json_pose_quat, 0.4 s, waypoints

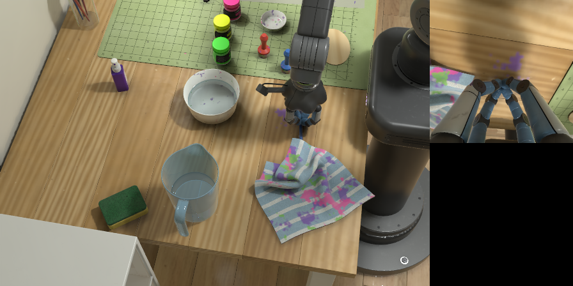R 291 144 17, 0 0 -100, -60 -80 0, 2, tips 0 -8 147, 9 1 147, 0 9 147, -9 1 147. Camera 278 918 1226, 15 -48 -86, -98 -19 -6
{"arm": {"position": [0.291, 0.144, 0.017], "rotation": [0.000, 0.949, -0.316, -0.001], "gripper": 0.002, "thumb": [0.000, -0.008, 0.147], "index": [0.009, 0.001, 0.147], "middle": [0.000, 0.009, 0.147], "ring": [-0.009, 0.001, 0.147]}}

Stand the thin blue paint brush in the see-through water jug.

{"arm": {"position": [0.295, 0.112, 0.025], "gripper": 0.000, "thumb": [0.000, -0.001, 0.142], "index": [-0.004, 0.000, 0.140], "middle": [0.000, -0.003, 0.140], "ring": [0.003, 0.000, 0.140]}}
